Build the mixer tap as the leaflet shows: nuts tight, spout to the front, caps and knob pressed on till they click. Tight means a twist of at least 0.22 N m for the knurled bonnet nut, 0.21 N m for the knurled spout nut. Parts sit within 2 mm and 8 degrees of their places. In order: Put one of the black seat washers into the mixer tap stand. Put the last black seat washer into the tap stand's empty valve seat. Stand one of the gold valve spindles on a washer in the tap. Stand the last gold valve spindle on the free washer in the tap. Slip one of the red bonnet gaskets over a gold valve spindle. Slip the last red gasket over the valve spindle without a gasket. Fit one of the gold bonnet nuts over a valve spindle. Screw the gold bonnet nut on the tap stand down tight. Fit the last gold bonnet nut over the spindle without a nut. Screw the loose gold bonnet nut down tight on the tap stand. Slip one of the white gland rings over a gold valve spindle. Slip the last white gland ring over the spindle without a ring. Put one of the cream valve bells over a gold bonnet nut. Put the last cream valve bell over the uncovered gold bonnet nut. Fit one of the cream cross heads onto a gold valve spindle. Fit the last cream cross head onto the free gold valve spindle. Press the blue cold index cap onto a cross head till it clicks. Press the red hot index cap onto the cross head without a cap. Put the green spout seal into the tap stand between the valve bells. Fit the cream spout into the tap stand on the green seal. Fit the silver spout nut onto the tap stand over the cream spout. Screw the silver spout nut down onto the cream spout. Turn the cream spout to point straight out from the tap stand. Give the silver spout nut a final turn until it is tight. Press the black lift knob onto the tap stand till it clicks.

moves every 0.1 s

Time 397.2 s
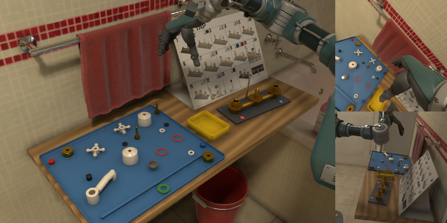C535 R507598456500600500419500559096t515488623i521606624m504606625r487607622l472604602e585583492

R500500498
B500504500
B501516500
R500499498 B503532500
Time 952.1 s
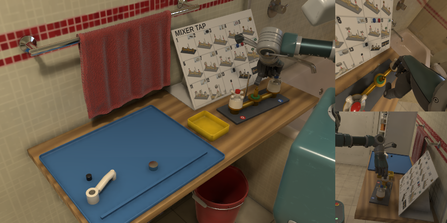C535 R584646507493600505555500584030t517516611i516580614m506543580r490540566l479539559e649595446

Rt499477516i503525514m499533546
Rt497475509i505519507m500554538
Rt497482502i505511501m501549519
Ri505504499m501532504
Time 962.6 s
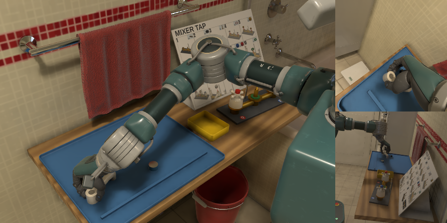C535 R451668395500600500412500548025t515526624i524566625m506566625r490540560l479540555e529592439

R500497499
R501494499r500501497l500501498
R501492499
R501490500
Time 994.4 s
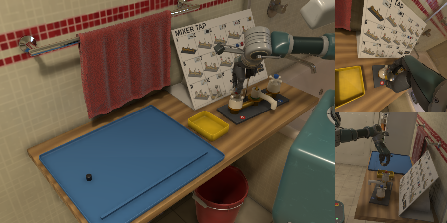C535 R561638485500600499506501600020t515529625i524563626m506564625r490542556l478541551e641592452

R534496530501498500500
R533496530e522521479
R532498531500499500500
R530501531501499500500
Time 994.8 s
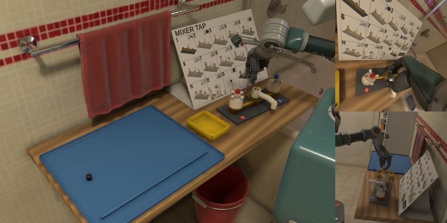C535 R572637497500600499504501600020t515529625i524563626m506564625r490542556l478541551e650600444

R528508530
R523513528
R515519519e504506495
R507520509
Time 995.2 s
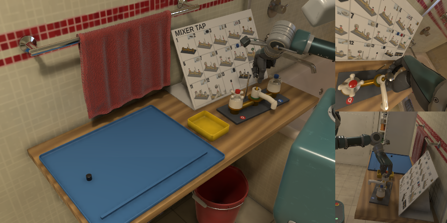C535 R582644508500600500504500600020t515529625i524563626m506564625r490542556l478541551e653602441

R501517502
R499511499
R499506498
hold
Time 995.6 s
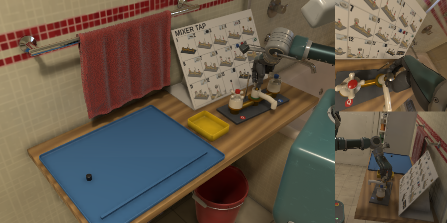C535 R582648509500600500504500600020t515529625i524563626m506564625r490542556l478541551e653602440

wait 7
R500499498
R499499497
R499501497
R499502497
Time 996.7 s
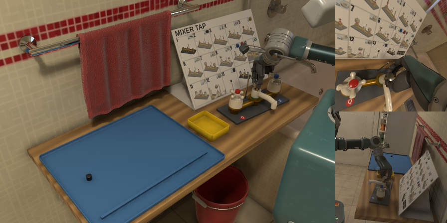C535 R582649508500600500504500600020t515529625i524563626m506564625r490542556l478541551e653602440

R500502497
R500502498
R500502498
R500502499
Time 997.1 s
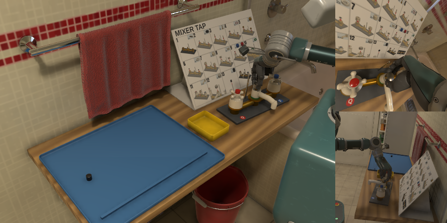C535 R582650508500600500504500600020t515529625i524563626m506564625r490542556l478541551e653602440

R501502498
R501503498
R500501498
hold
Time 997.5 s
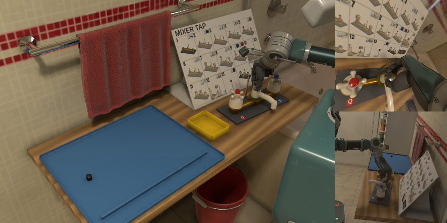C535 R582651508500600500504500600019t515529624i524563626m506564625r490542556l478541551e653602440

Rt500511497i499492498r499501500
hold
hold
hold
hold
hold
hold
R500499498
R500500498
hold
R500501498
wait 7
R501501498500502500500
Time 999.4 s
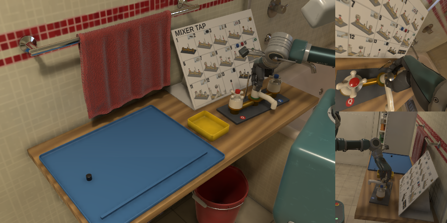C535 R582651508500600501504499600019t515529624i524563626m506564625r490543556l478541551e653602440

R501501498500506500500
R500501498500512500500
R500501498499516500500
R500500498499519500500
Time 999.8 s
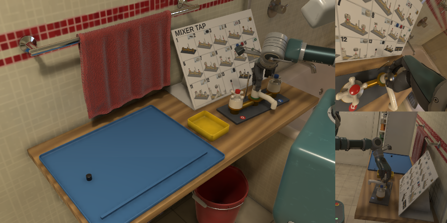C535 R582651508500600500521500598019t514530624i524562626m506565625r490543556l478541551e651600443

R500500498499520500500
R500500498500521499500
R501500498500521499500
R501500498500521500500
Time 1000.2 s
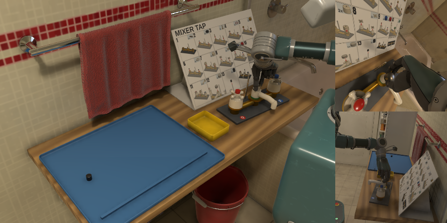C535 R582651508500600500548500588019t514529624i524562626m506565625r490543556l478541551e646596448

R501500498500521500500
R501501498500521500500
R500501498499521500500
R500500498499521500500
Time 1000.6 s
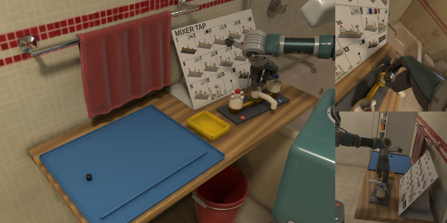C535 R582651508500600500571500570019t514529624i524562626m506565625r490543556l478541551e639591453

R500500498499520500500
R500500498500520500500t503511497i498492497m501493498
R500500497500521500500
R500500498500521500500
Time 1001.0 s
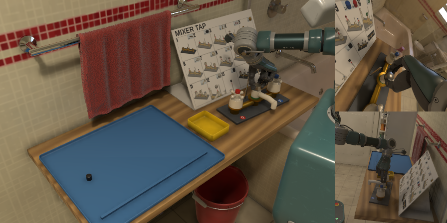C535 R582651508500600501588500547019t515529624i524563626m507565625r490543556l478541551e633588457

R500500498500521500500
R500500498500520500500
R500500498499520500500
R500500498499521500500
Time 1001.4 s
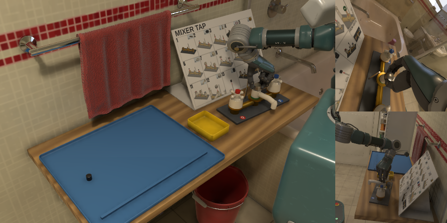C535 R582651508500600500598500520019t516529624i524563625m507564625r490543556l478541551e627586460

R500500498500521500500
R500500498500521500500
R500500498500520500500
R500500498500520500500
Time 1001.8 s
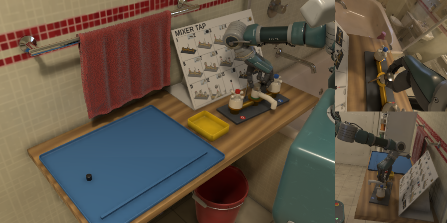C535 R582651508501600500600499492019t516529624i524562625m507564625r490543556l478541551e621585462

R500500498500521501500
R500500498500521501500
R500499498500520500500e489497503
R500499498500519500500e489496503
